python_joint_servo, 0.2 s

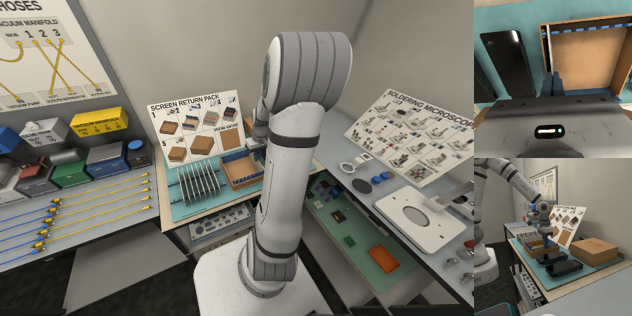R joints 24 13 122 0 44 -24, 437 -170 68, 0 0 -100, 0 100 0, 2. Torso joints 380. Base. Head -23 46. Camera -3 119 612, 64 -27 -72, -39 -92 0
arm.servo_j([0.422, 0.235, 2.138, -0.003, 0.772, -0.418])
arm.gripper.move(0.002)
torso.move(0.380)
base.move(0.000, 0.000, 0.000)
head.move(-0.399, 0.809)

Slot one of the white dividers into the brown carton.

arm.servo_j([0.422, 0.238, 2.139, -0.003, 0.767, -0.418])
arm.gripper.move(0.009)
